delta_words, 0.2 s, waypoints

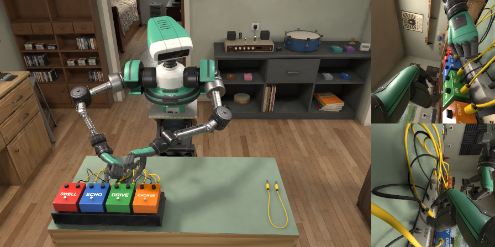R -360 937 1011, -13 63 -77, 97 -8 -23, 10, tips 15 29 124, 16 66 125, 6 43 74, -10 40 66, -22 39 59. L -249 823 937, -31 64 -70, 91 42 -1, 12, tips 15 -28 124, 15 -66 125, 7 -43 74, -10 -40 66, -21 -39 59. Base. Camera 992, -2 53 85, 100 3 0

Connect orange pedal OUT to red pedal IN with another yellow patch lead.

R down 3 near 2 close 6t500506499i500495499m500500498r500501498l501500499 L right 0 open 1t500500500i500500500m500500499r500500500l500500499
